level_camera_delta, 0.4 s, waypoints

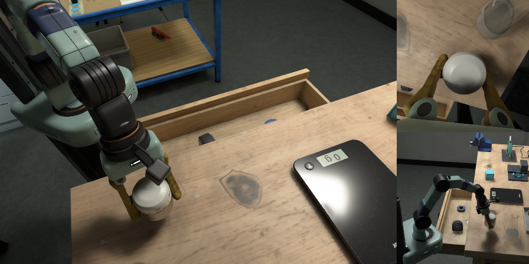R -105 404 173, 16 94 -30, -88 0 -48, 61. Camera 1347, -5 78 62, 100 7 0

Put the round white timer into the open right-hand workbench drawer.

R590500621500460499490
